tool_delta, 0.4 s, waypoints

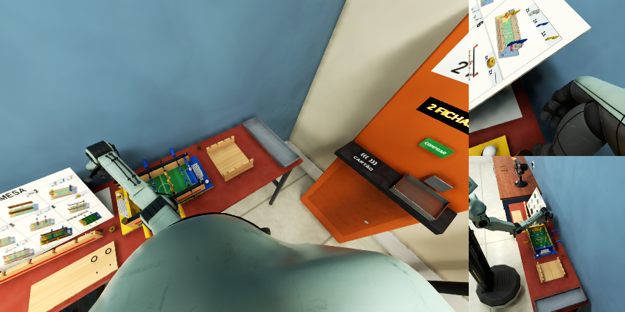R -631 700 388, 0 100 0, -95 0 32, 36, tips 19 30 148, 31 86 150, 8 85 149, -13 48 79. Base. Head -23 54. Camera 815, 0 80 59, 100 0 0

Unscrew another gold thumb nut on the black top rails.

R511502502500500500506t504494502m500500500r500500500 B500500500
